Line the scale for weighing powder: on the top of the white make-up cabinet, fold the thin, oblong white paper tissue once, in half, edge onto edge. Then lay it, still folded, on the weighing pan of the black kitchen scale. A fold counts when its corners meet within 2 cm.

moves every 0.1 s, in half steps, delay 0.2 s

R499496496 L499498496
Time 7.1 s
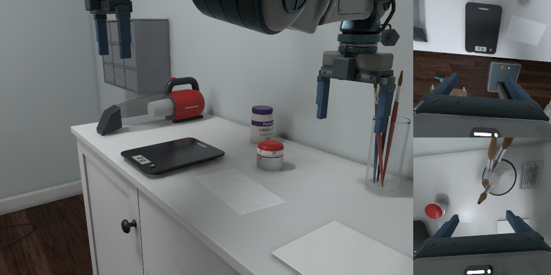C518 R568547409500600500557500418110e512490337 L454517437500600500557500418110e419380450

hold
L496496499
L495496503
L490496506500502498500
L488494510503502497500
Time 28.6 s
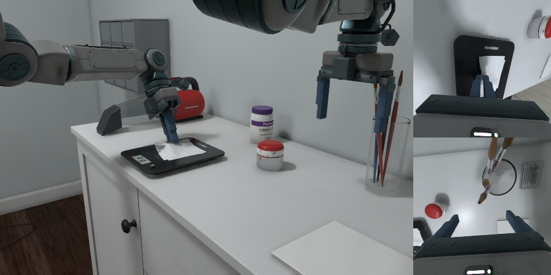C518 R568547409500600500557500418110e512490338 L481575467528587459549450428017e406514422

hold
hold
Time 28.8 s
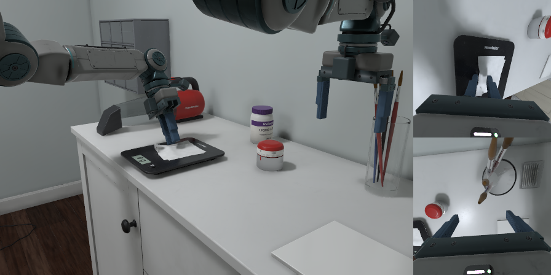C518 R568547409500600500557500418110e512490338 L481575467528587459549450428021e406514422

hold
L498494500
L495478505
L490458510
L480434508
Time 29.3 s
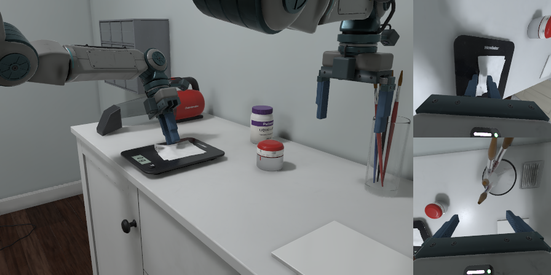C518 R568547409500600500557500418110e512490338 L481575467528587459549450428021e406514422

L472420498
L461412483
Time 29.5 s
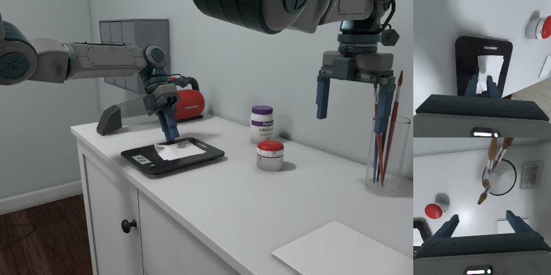C518 R568547409500600500557500418110e512490338 L480571468529587459549450428021e405514422

L453412473
L450422466
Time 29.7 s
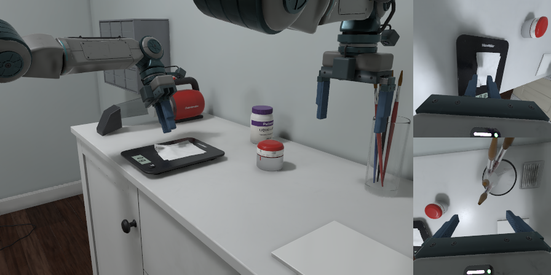C518 R568547409500600500557500418110e512490338 L478565469529587460549451428021e402513424

L455436465
L469456475498500500500
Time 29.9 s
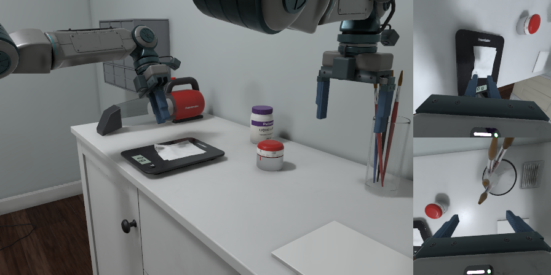C518 R568547409500600500557500418110e512490338 L474559467529587460549451428021e395512425

hold
L494488492
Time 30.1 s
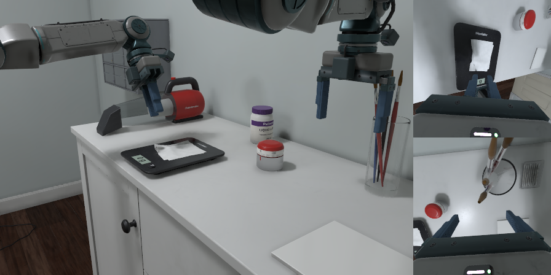C518 R568547409500600500557500418110e512490337 L470554464529587460549451428021e389510425

hold
hold
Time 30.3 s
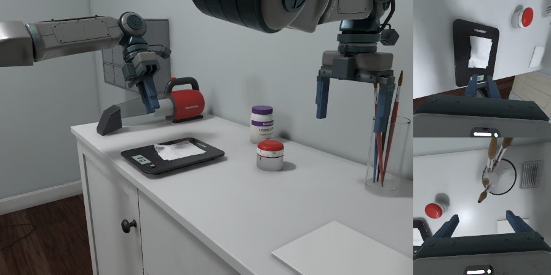C518 R568547409500600500557500418110e512490338 L469552463529587459549450429021e386509426

hold
hold
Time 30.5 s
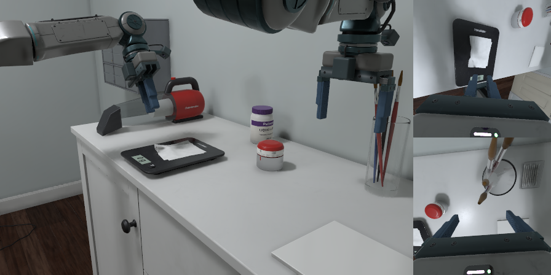C518 R568547409500600500557500418110e512490338 L469552463529587459549450429021e385509426

hold
hold
hold
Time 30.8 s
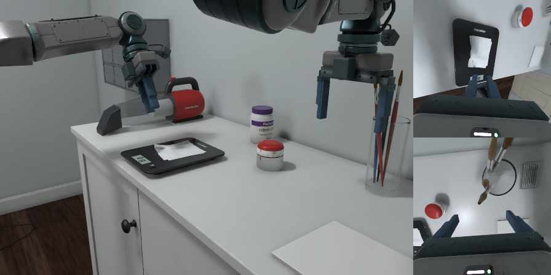C518 R568547409500600500557500418110e512490338 L469552463529587459549450429021e385509426

hold
hold
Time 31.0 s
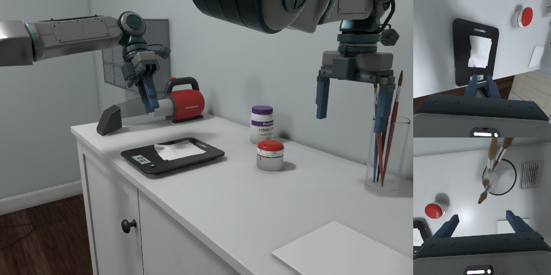C518 R568547409500600500557500418110e512490338 L469552463529587459549450429021e385509426

hold
hold
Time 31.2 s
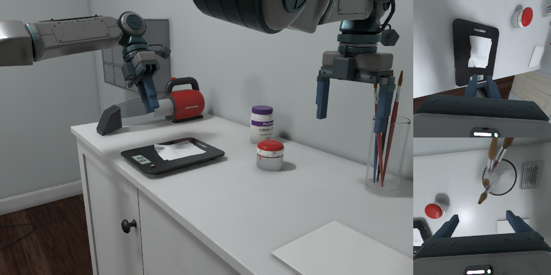C518 R568547409500600500557500418110e512490338 L469552463529587459549450429021e385509426

hold
hold
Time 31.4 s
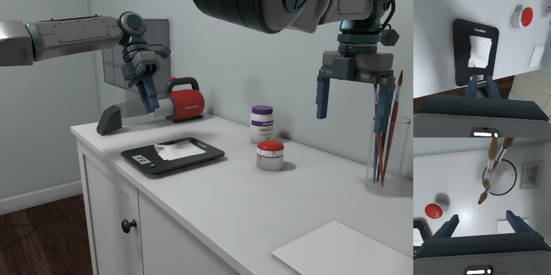C518 R568547409500600500557500418110e512490338 L469552463529587459549450429021e385509426

hold
hold
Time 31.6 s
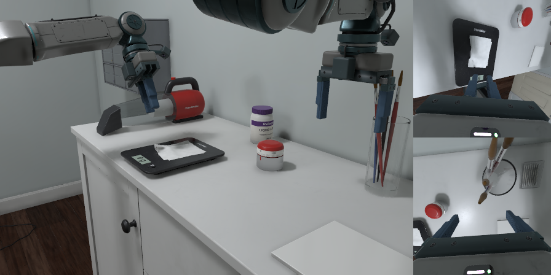C518 R568547409500600500557500418110e512490338 L469552463529587459549450429021e385509426

done
